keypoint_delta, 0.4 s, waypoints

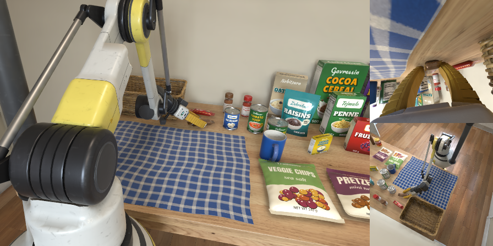R 96 511 1008, 74 57 36, -44 0 90, 39. Camera 1284, 2 46 89, 100 -5 0

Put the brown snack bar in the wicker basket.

R500500500495500510505500490
